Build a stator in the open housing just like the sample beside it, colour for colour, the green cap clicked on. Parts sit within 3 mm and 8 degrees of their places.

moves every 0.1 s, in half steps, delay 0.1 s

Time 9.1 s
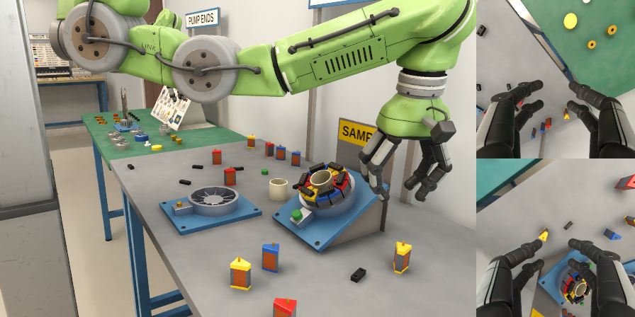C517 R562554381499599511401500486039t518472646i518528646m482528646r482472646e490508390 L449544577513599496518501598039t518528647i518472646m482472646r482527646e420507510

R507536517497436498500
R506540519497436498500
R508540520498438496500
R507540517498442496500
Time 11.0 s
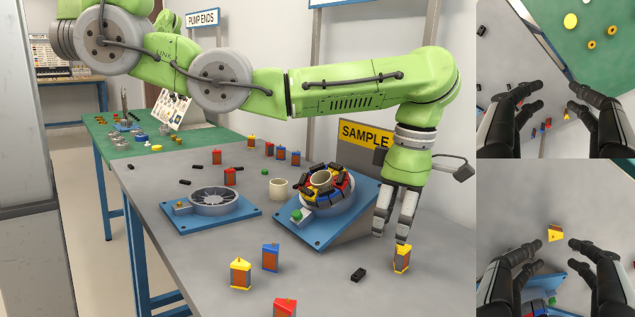C517 R566574388495600504446501416039t518472646i518528646m482528646r482472646e493512393 L449544577513599496518501598039t518528647i518472646m482472646r482527646e420507510

R500510497
R500522497
R500530497
R500532497
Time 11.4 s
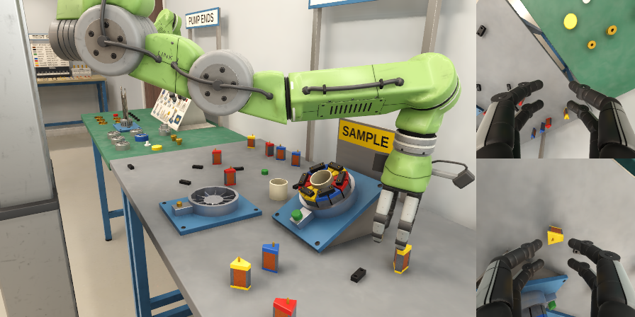C517 R566577388495600504446501416039t518472646i518528646m482528646r482472646e494513393 L449544577513599496518501598039t518528647i518472646m482472646r482527646e420507510

R500528497
R501520498
R498510499
R498502499t500502500i500498500m500498500r500502500
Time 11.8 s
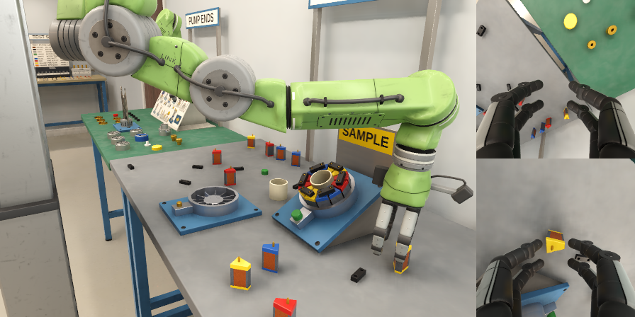C517 R567583388495600504446501416039t518472646i518528646m482528646r482472646e494515393 L449544577513599496518501598039t518528647i518472646m482472646r482527646e420507510

Rt500508500i500492500m500492500r500508500
Rt500511500i500488500m500488500r500512500
Rt500507498i500489497m500489497r500511497
Rt500500501i500499500m500499500r500501500
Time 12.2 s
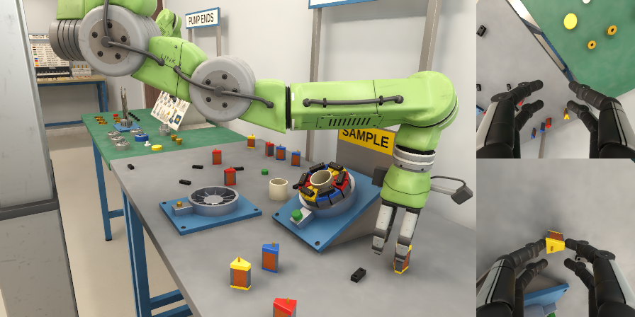C517 R567583388495600504446501416024t518480647i518521647m482518646r482482646e494515393 L449544577513599496518501598039t518528647i518472646m482472646r482527646e420507510

Rt500499500i500501500m500498501r500502501
Rt500513496i500483494m500485495r500515495
Rt500525489i500465483m500468484r500532484
Rt500531484i500457475m500463476r500537476
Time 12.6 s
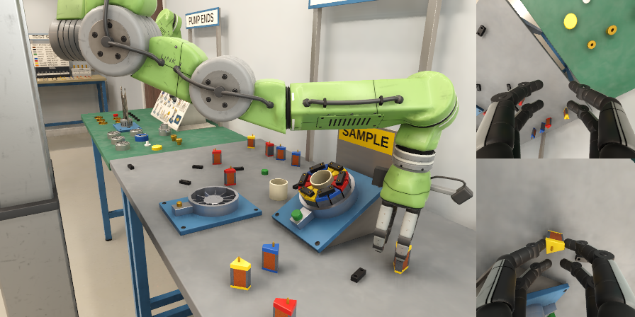C517 R567583388495600504446501416022t518481646i518519646m482506642r482494642e494515393 L449544577513599496518501598039t518528647i518472646m482472646r482527646e420507510

Rt500527486i500462479m500477485r500523485
R498494499t500525488i500465482m500479488r500521488
R500480500t500523490i500467484m500482491r500518491
R500462500t500522491i500469486m500484492r500516492
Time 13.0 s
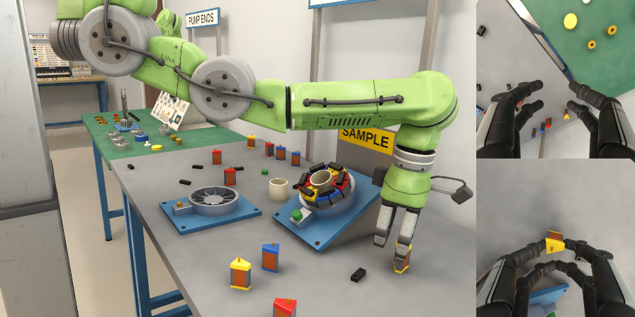C517 R567581388495600504446501416021t518481646i518519646m482505642r482495642e494515393 L449544577513599496518501598039t518528647i518472646m482472646r482527646e420507510

R499438502t500521491i500470486m500485492r500515492
R496420502t500519492i500472487m500486493r500514493
R495400507500502500500t500518493i500473489m500488494r500512494
R495390514499506502500t500517494i500475490m500489495r500511495
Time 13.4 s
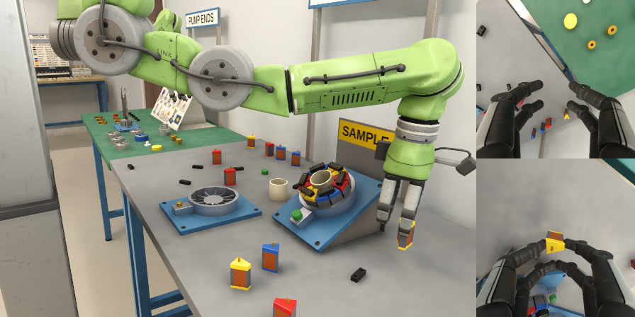C517 R567566389496600504445501416022t518481646i518519646m482505642r482495642e493510394 L449544577513599496518501598039t518528647i518472646m482472646r482527646e420507510

R488384531500516503500t500516494i500476490m500490495r500510495
R477392550500526503500m500491496r500509496
R468420573500534503500t500515494i500478491m500492496r500508496
R460450592500538503500t500514495i500479492m500493497r500507497
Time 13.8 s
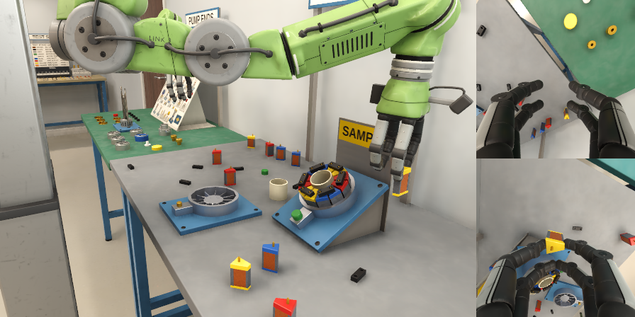C517 R563545398496600505432501426022t518481647i518519646m482506642r482494642e491501396 L449544577513599496518501598039t518528647i518472646m482472646r482527646e420507510

R452474603502540504500i500480492m500494497r500506497
R444486607503540502500i500481493
R442494606503538502500t500513495m500495498r500505498
R442496606503534502500i500482493
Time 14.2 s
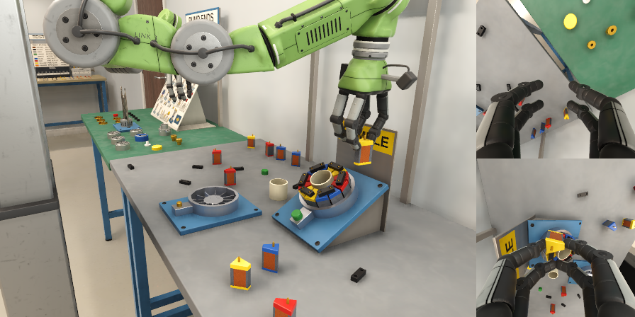C517 R552541420497600507415501448022t518481647i518519647m482506643r482494643e483504401 L449544577513599496518501598039t518528647i518472646m482472646r482527646e420507510

R439500606502526501500m500496498r500504498
R433504605502518501500t500512496
R423508598i500483494
R412510590502498501500
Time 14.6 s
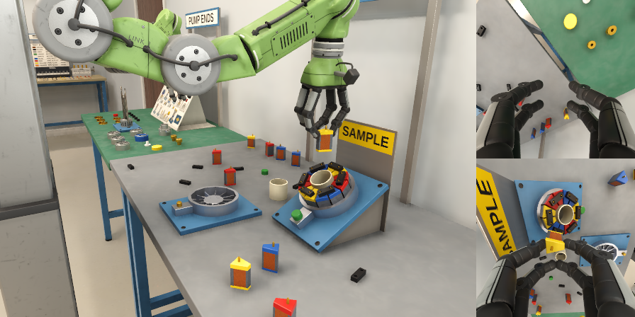C517 R538542442498600507408501460022t518480647i518519646m482506643r482494643e476508405 L449544577513599496518501598039t518528647i518472646m482472646r482527646e420507510

R398514572500488503500
R386514554500482503500
R378512534500476500500
R374512519500474500500
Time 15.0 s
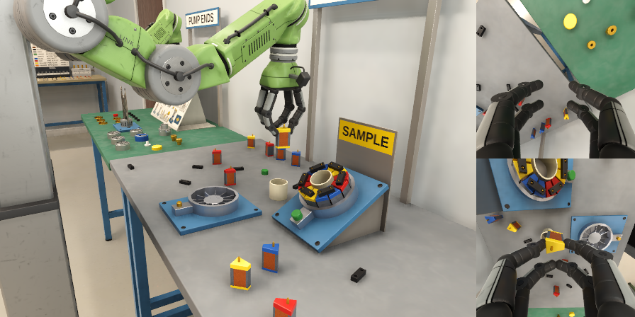C517 R516545454498600506414502450022t518480647i518519647m482506643r482494643e465512402 L449544577513599496518501598039t518528647i518472646m482472646r482527646e420507510

R377522508499472502500e447510450
R383538506499474502500e458518448 Le500498500
R404560503500478503500t500512496m500497499r500503499
R427576502500484503500i500484495
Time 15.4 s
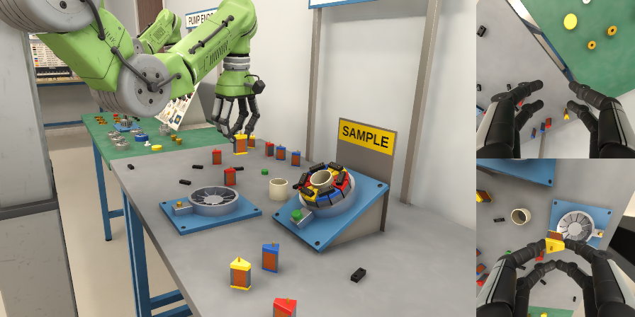C517 R493552455498600505424502435022t518480647i518519647m482506643r482494643e457517391 L449544577513599496518501598039t518528647i518472646m482472646r482527646e420507510

R457580502
R480574501t500511496
R493558500
R496540499t500510496i500485494m500498499r500502499
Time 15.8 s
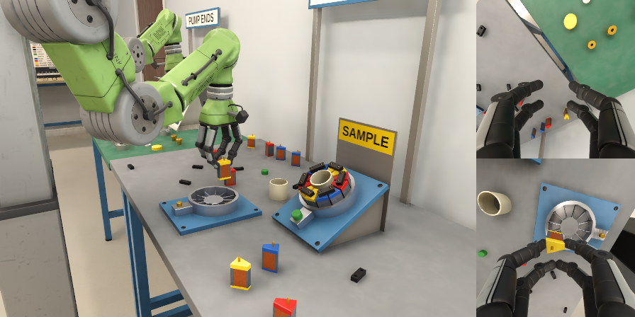C517 R487568456496600505426500433023t518481647i518520647m482506643r482493643e455526388 L449544577513599496518501598039t518528647i518472646m482472646r482527646e420506510

R498520499
Ri500485495
hold
Rt500511496i500484494m500497498r500503498
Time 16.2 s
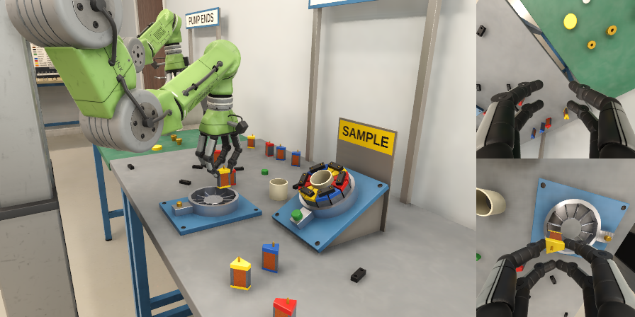C517 R487570456496600505426501433023t518480647i518519647m482507643r482493643e455527387 L449544577513599496518501598039t518528647i518472646m482472646r482527646e420506510

Rm500496498r500504498
hold
Rt500512495i500482493m500496498r500505498
R501498496m500495498
Rt500513495
Ri500481493m500494498r500506498
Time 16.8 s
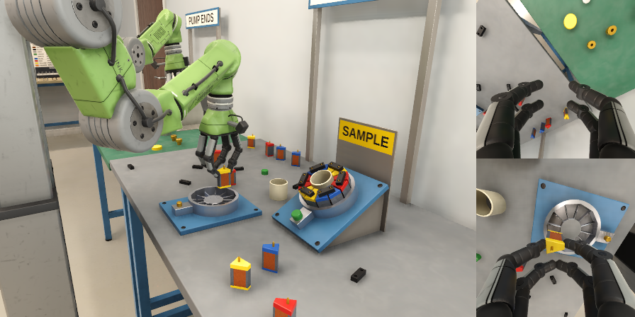C517 R487570456496600505426501433022t518481647i518519647m482506643r482494642e455527387 L449544577513599496518501598039t518528647i518472646m482472646r482527646e420506510

Rt500514495i500480492m500493497r500507497
hold
R500500497500498500500t500513495m500494497r500506497
R501500496i500481493
R503500495
R506500495
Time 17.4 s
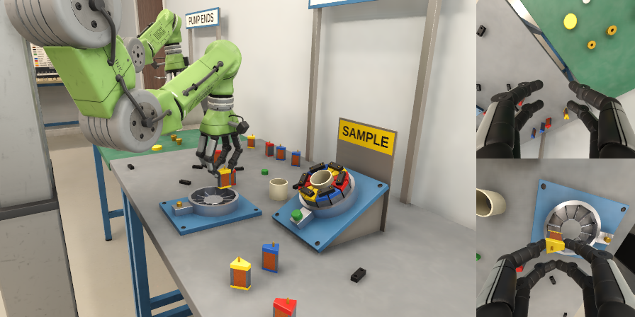C517 R487571456496600505427500432022t518481647i518519647m482506643r482494643e455527387 L449544577513599496518501598039t518528647i518472646m482472646r482527646e420506510

R506504495
R502508497
R500510497
R498512496
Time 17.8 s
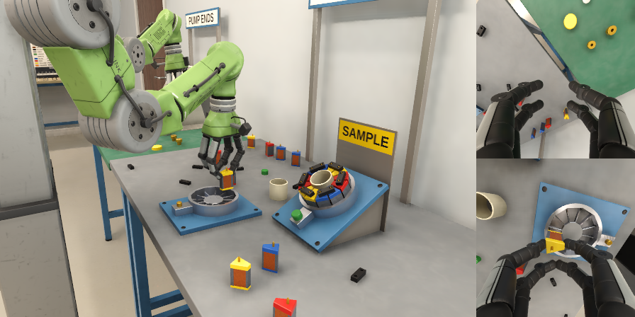C517 R489572455496600505427500432022t518481647i518519647m482506643r482494643e455527387 L449544577513599496518501598039t518528647i518472646m482472646r482527646e420506510

R500512497t500512496m500495498r500505498
R501510498
R501510498
R501512498
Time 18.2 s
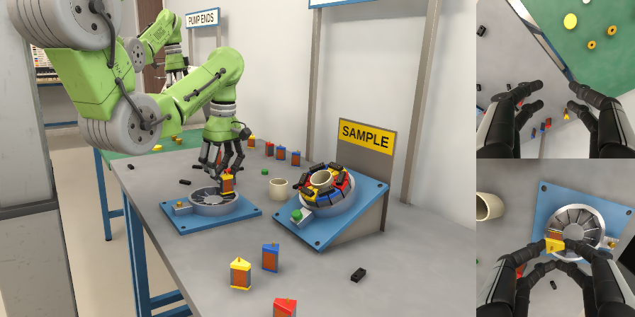C517 R489575455496600505427500432022t518480647i518519647m482506643r482494643e454528387 L449544577513599496518501598039t518528647i518472646m482472646r482527646e420506510

R500512500i500483493m500496498r500504498
R497514498
R498516496t500511496
R500514497501498498500i500483494m500497499r500503499
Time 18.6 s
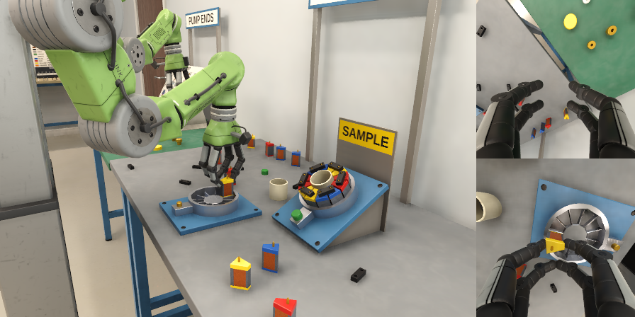C517 R489578455496600505427500432022t518481647i518519647m482506643r482494643e454529387 L449544577513599496518501598039t518528647i518472646m482472646r482527646e420507510

R500508497
hold
R500504497
hold
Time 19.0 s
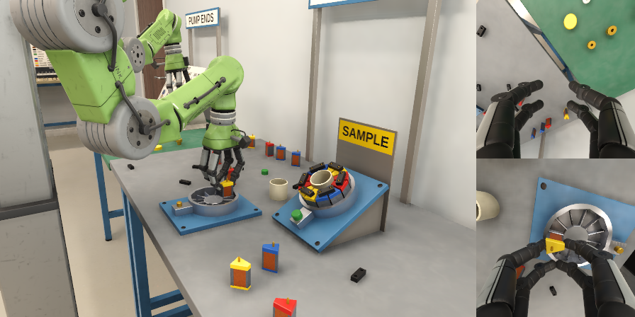C517 R489579455497600505427501432022t518481647i518519647m482507643r482494643e454529386 L449544577514599496518501598039t518528647i518472646m482472646r482527646e420506510

hold
Rt500505498i500491497m500498499r500502499 L520504492500490500500t500499500i500501500m500501500r500499500
Rt500499500i500499500m500499500r500501500 L539512486500478500500t500493498i500510498m500510498r500490498e510510493
Ri500501500m500501500r500499500 L556522483502466501500t500498500i500502500m500502500r500498500
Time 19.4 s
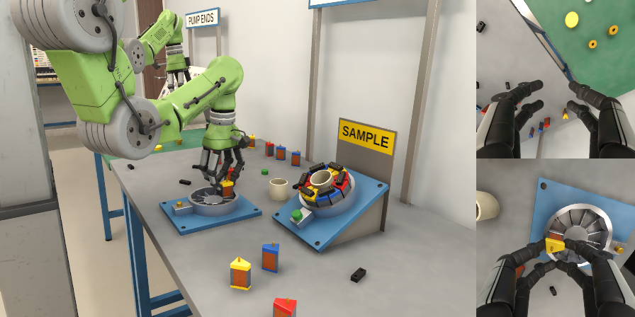C517 R489579455497600505427501432024t518480647i518520647m482507643r482493643e454529386 L453545576514599497511501599036t518526646i518474646m482474646r482525646e421508509

R500504497t500499500i500502500m500502500r500498500 L566526483502456501500t500495499i500506499m500506499r500493499
Rt500498500i500502500m500503500r500497500 L570524481500446500500t500501501i500498501m500498501r500502501
R500496497t500498500i500503500m500503500r500497500 L569520478499440502500
R502478497t500493500i500507500m500513502r500487502 L566520476499436502500
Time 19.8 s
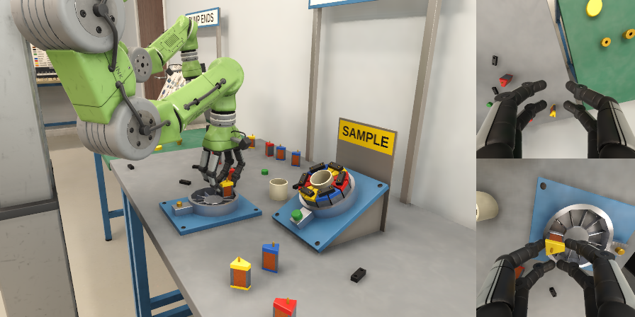C517 R489579455496600505427501431029t518477647i518522647m482509643r482491643e454529386 L467551573512599502475501597031t518524646i518477646m482477646r482523646e425514508

R508456496500502500500t500499500i500502500m500511503r500489503 L565520477500436500500
R527440492498504499500t500495500i500505500m500515503r500485503 L563520481500436500500r500501500
R546434486495508497500t500498500i500502500 L560518481500436500500
R570436481490518493500r500493501 L557516482500436500500
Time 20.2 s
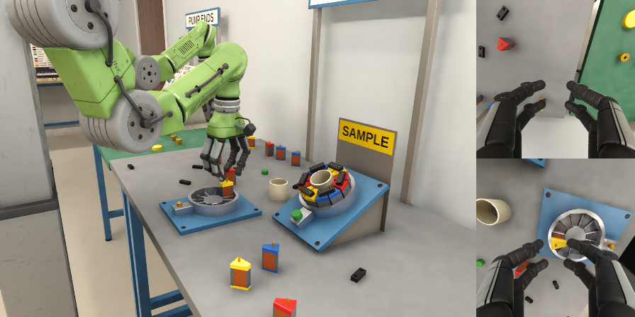C517 R494568454498600504425501434039t518472647i518527647m482524646r482476647e455526390 L481555570508599506434501575032t518524647i518476646m482476646r482524647e431519508

R588440476487528491500m500504500 L557514482500436500500
R598444472483534490500m500502500r500498500e535446547 L559516483498436499500
R603446465481538489500e541438546 L559518483498436499500
R600454456481542489500e543448540 L560520481498436499500
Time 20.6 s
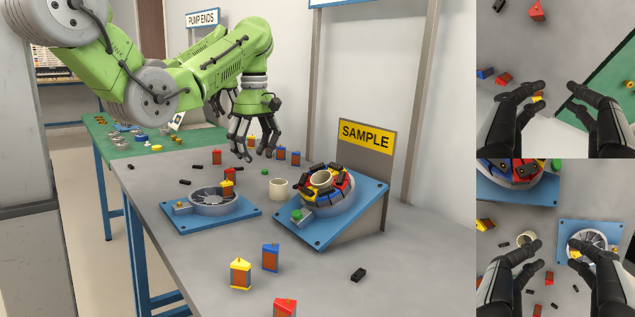C517 R514556449504600493412500452040t518472647i518528647m482528647r482473647e462516399 L493559568504600509407501538032t518524647i518476646m482476646r482524647e438521510

R595462445483544490500 L560524481498436499500
R593468431485544494500 L562524482498434499500
R593474421488544496500 L564524482498436499500
R588482410495542497500 L567524481498438499500
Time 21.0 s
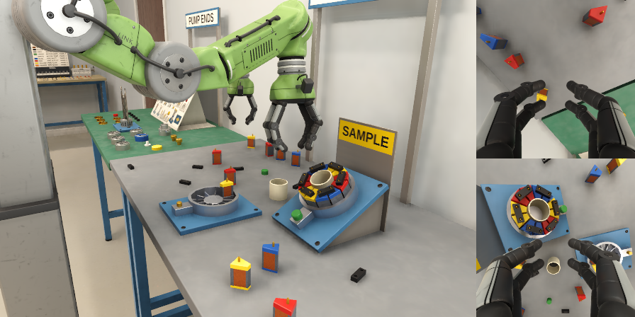C517 R531550438504598483402500478040t518472647i518528647m482528647r482472647e469510403 L505564565500600508400500498032t518524647i518476646m482476646r482524647e445521511

R583490404501542498500 L571524479500440497500
R573496397508538499500 L568524480500448497500
R565496394514536498500 L561524480500460497500
R557496388518532496500 L543522484500474497500
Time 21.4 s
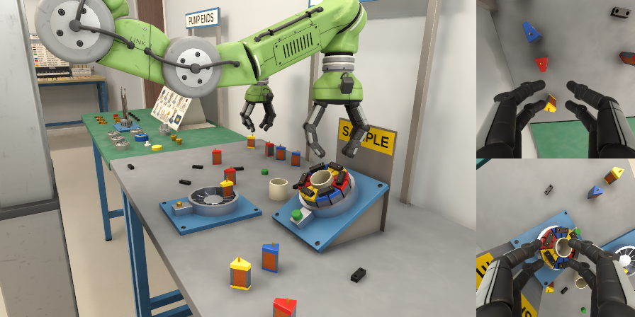C517 R550548416499599487400500510040t518472647i518528647m482528647r482472647e480509402 L521570562497600507410500456032t518524647i518476646m482476646r482524647e458517514

R550494384521530495500 L524520490500486497500
R537490382522526493500e522496462 L509512494
R524488382521522491500e514488459
R512488396519518491500 L497498500501500498500
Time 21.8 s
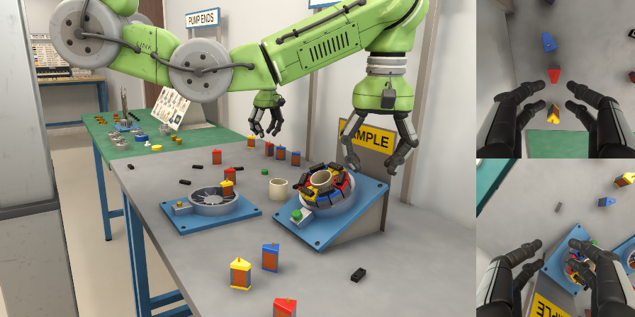C517 R559547393501600504404500529040t518472647i518528647m482528647r482472647e485508395 L524573560497600506413500451032t518524647i518476646m482476646r482524647e461516514

R504488412515514493500
R497488432509510494500
R494488449505506496500
R494492474
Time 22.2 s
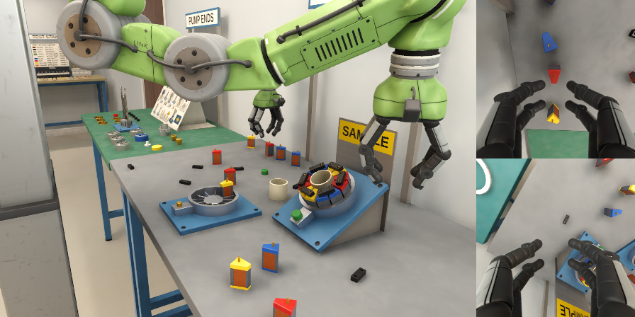C517 R560545378505599512407501536040t518472647i518528647m482528647r482472647e486507390 L524573560497600507413501451032t518524647i518476646m482476646r482524647e460516514

R496496492
hold
hold
hold
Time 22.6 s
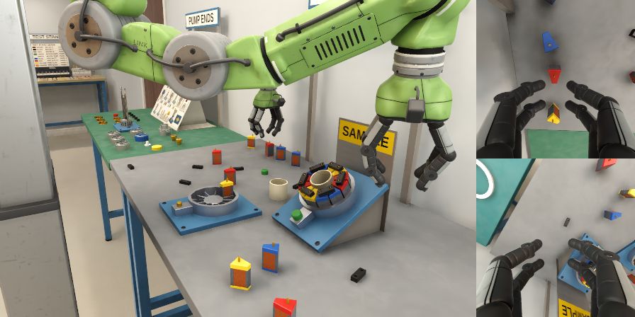C517 R560545376506599512407501536040t518472647i518528647m482528647r482472647e486507389 L524573560497600507413501451032t518524647i518476646m482476646r482524647e460516514

hold
R496498502 L496502499
hold
hold
hold
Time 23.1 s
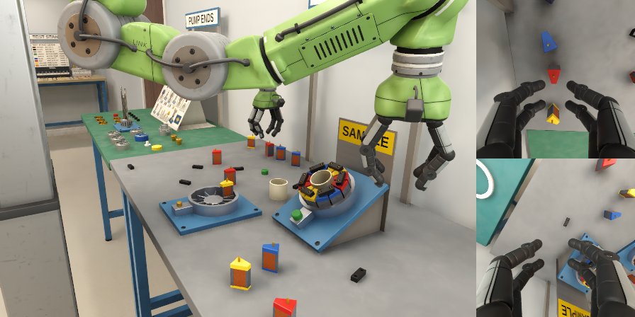C517 R560545377506599512407501536040t518472647i518528647m482528647r482472647e486507389 L524574560497600507413501451032t518524647i518476646m482476646r482524647e460517514

L500508500500498500500
L501520498
L502528497500498500500
L501530498
L500524500
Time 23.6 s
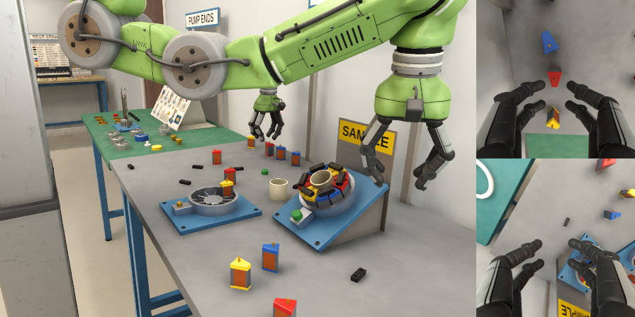C517 R560545377506599512407501536040t518472647i518528647m482528647r482472647e486507389 L525578560497600507414501450032t518524647i518476646m482476646r482524647e461517514

L500518500
L497510500
Lt500497500i500502500m500502500r500497500
Lt500492500i500508500m500508500r500492500
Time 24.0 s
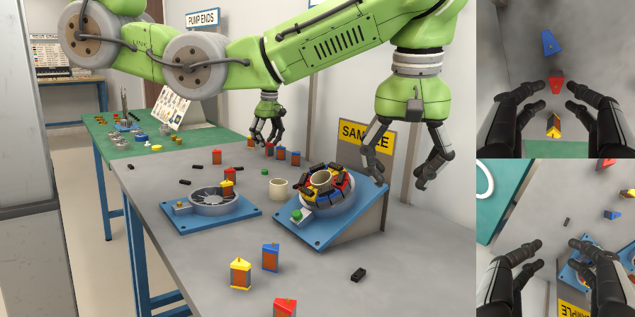C517 R560545377506599512407501536040t518472647i518528647m482528647r482472647e486507389 L525582560497600507414501449032t518524647i518476646m482476646r482524647e461517514

Lt500488500i500512500m500512500r500488500
Lt500497500i500503500m500503500r500497500
Lt500491496i500513495m500513495r500487495
Lt500482491i500525487m500524487r500475487
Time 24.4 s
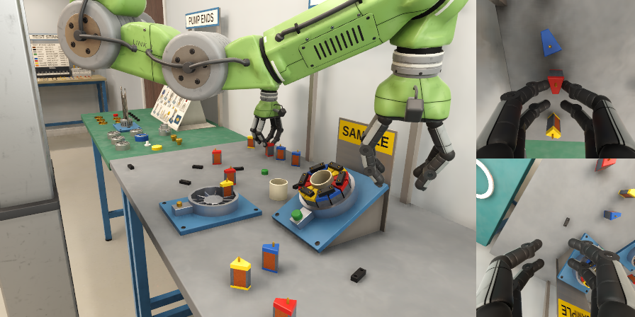C517 R560545377506599512407501536040t518472647i518528647m482528647r482472647e486507389 L525582560497600507414501450016t518516647i518483647m482484647r482516647e461517514

Lt500473486i500537478m500535479r500464478
Lt500474486i500536478r500473483
Lt500473485i500538477m500527483r500473482
Lt500473485i500539476m500528482r500472482
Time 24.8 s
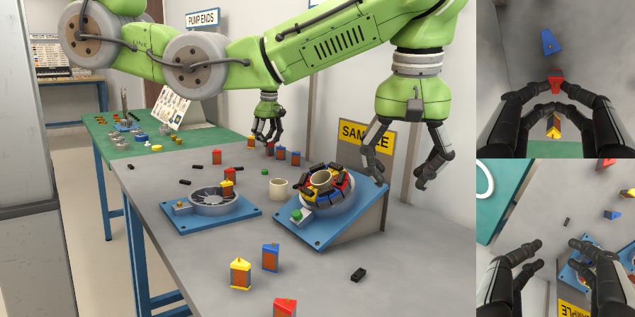C517 R560545377506599512407501536040t518472647i518528647m482528647r482472647e486507389 L525582560497600507414501450011t518513645i518486645m482495641r482505641e461517514

L498494499t500472484i500539475r500471481
L498482499m500529481
L498464499500502500500i500540475r500471480
L494446498500510500500i500539475
L490430493500520500500t500473485i500539476m500528481r500472481
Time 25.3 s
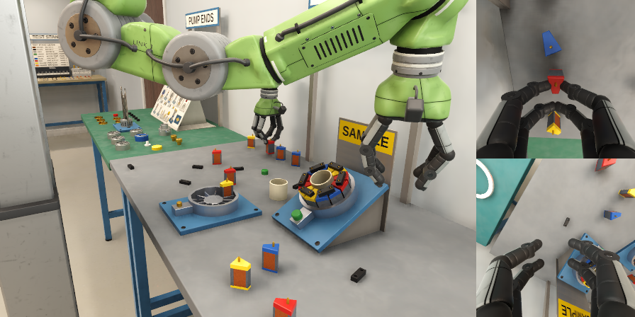C517 R560545377506599512407501536040t518472647i518528647m482528647r482472647e486507389 L525577560497600507413501451011t518513645i518486645m482495642r482504642e461517514

L485416477500530500500
L479414453499538502500
L469428429499548502500i500538476m500527482r500473482
L463448410499554502500
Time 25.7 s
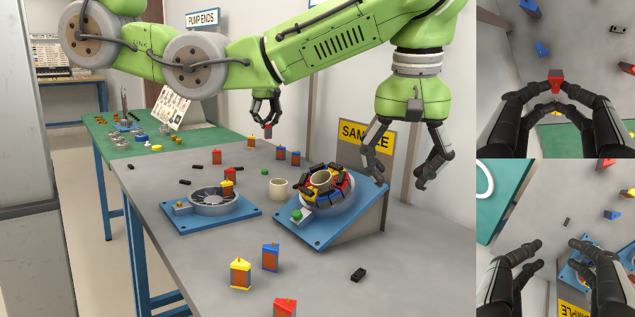C517 R560545377505599512407501536040t518472647i518528647m482528647r482472647e486507389 L522561554499600508404502472011t518513645i518486645m482495642r482504642e456518508

L458472399499558502500t500474486i500537477m500527483
L458490397498562503500
L457500398498564503500
R497498500 L460504401499564502500
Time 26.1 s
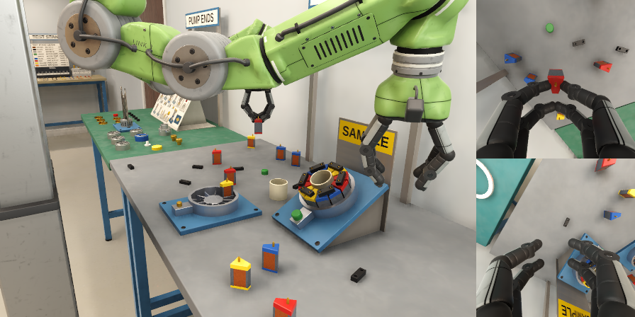C517 R560545377505599512407501536040t518472647i518528647m482528647r482472647e486507389 L515556532503600508401502514011t518513645i518486645m482495642r482504642e445521497

L460502401499562502500e441496456
L459500402498562503500e440488460
L457498406499564502500i500537478r500474483e441490466
L455500407499564502500
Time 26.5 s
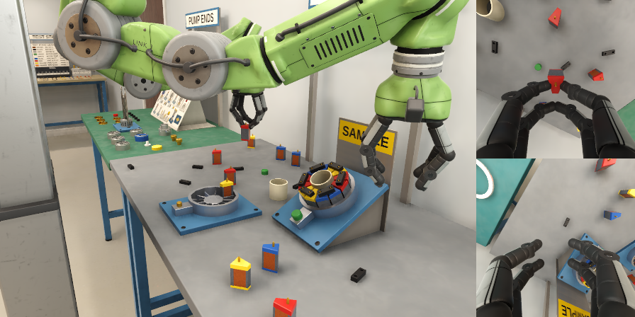C517 R560545377505599512407501536040t518472647i518528647m482528647r482472647e486507389 L507556512505600506417501556011t518513645i518486645m482495642r482504642e432521488

L455502407499564502500
L457504406499564502500
L455504404499564502500
L453504403499564502500
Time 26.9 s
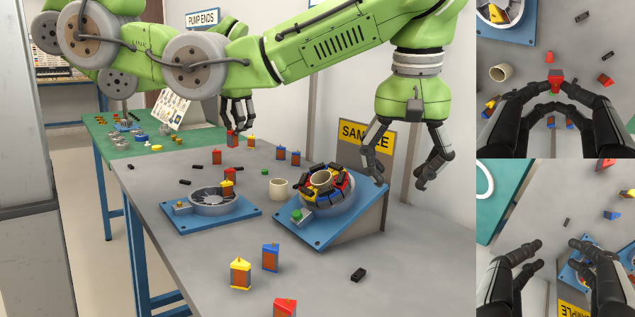C517 R560545377505599512407501536040t518472647i518528647m482528647r482472647e486507389 L499556492507600504450500587011t518513645i518486645m482495642r482505642e420521484

L452502402498562503500
L451500399498562503500
L452498395497558500500
L452500395497554500500t500475487i500536478m500526484
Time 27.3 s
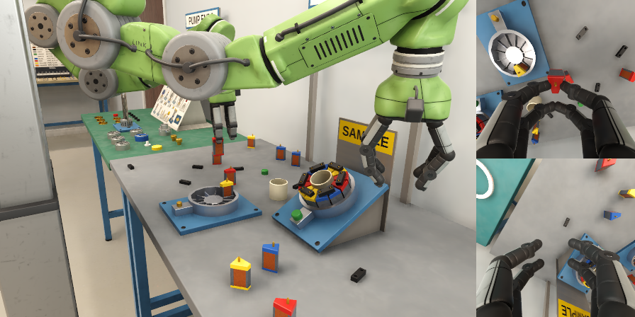C517 R560545377505599512407501536040t518472647i518528647m482528647r482472647e486507389 L490556470507600501492500600011t518513645i518486645m482495642r482505642e412520483

L456512403499548502500
L462526415499540502500
L472546439497528500500
L485558462497518500500r500475484
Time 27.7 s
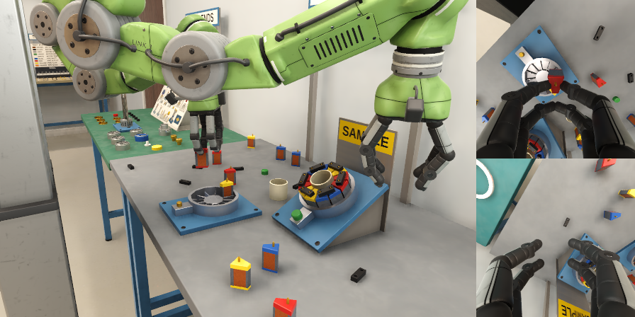C517 R560545376506599512407501536040t518472647i518528647m482528647r482472647e486507389 L482560451507600499523500597011t518513645i518486645m482495642r482505642e411523484

L493554483
L495538494t500476487i500536479m500525484
L496520499i500535479
hold
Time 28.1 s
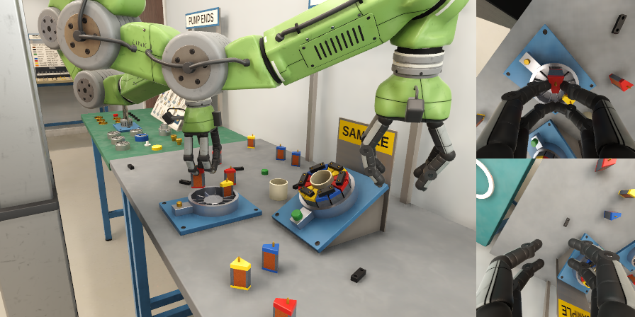C517 R560545377506599512407501536040t518472647i518528647m482528647r482472647e486507389 L481570447506600497528501596011t518513645i518486645m482495642r482505642e410527485

hold
hold
L497500498
L498502496
L498504496
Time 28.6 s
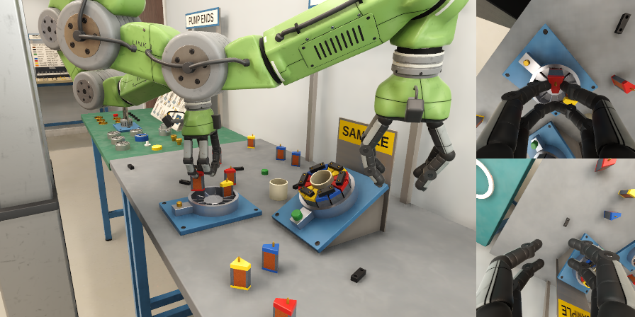C517 R560545376506599512407501536040t518472647i518528647m482528647r482472647e486507389 L481570447507600497528501596011t518513645i518486645m482495642r482505642e410527485

L497506498
L497508500
L497510500
L496512502
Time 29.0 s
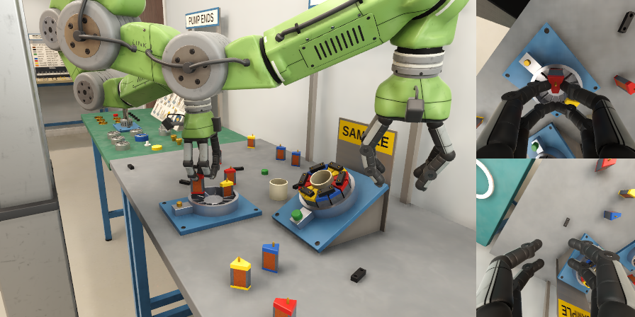C517 R560545376506599512407501536040t518472647i518528647m482528647r482472647e486507389 L481572446507600497528501596011t518513645i518486645m482495642r482505642e410528485

L494512501
L494512501
L496512499
L497512500
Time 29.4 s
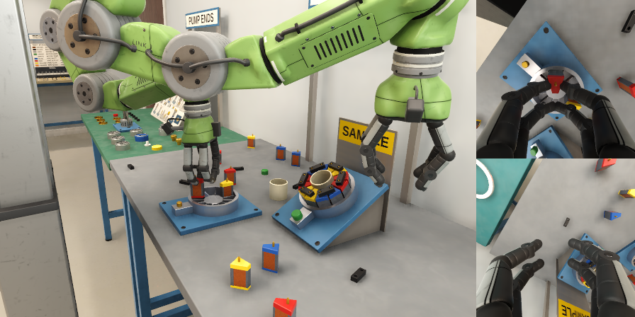C517 R560545377506599512407501536040t518472647i518528647m482528647r482472647e486507389 L480575446507600497528501596011t518513645i518486645m482495642r482505642e409529485

L496514502
L496516502
L496518502
Lt500474486i500535480m500527483r500474483
